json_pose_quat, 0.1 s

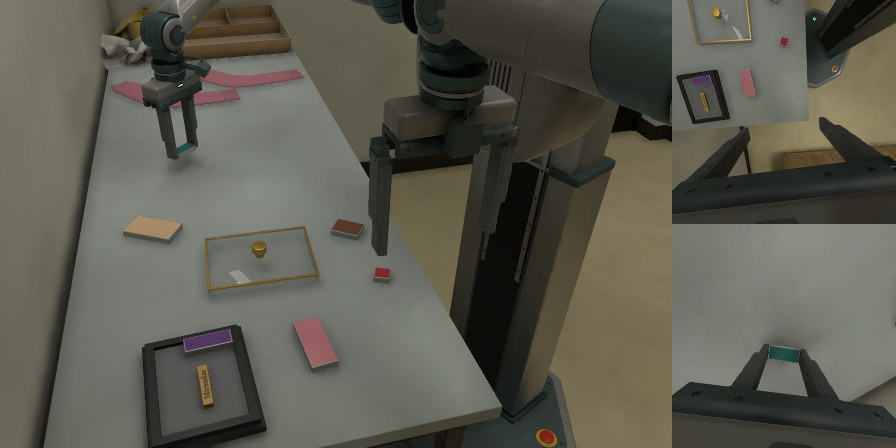R 372 -587 844, 0 0 -100, 93 37 0, 55. L 386 184 1061, 0 1 -100, -94 34 0, 128. Base. Camera 820 553 1465, -50 -64 -58, -79 61 0
{"right": {"position": [0.372, -0.587, 0.844], "rotation": [0.000, 0.563, 0.826, -0.001], "gripper": 0.055}, "left": {"position": [0.386, 0.184, 1.061], "rotation": [0.001, -0.574, 0.819, 0.002], "gripper": 0.128}, "base": [0.000, 0.000, 0.000]}

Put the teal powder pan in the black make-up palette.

{"right": {"position": [0.383, -0.563, 0.872], "rotation": [0.000, 0.574, 0.819, -0.001], "gripper": 0.050}}
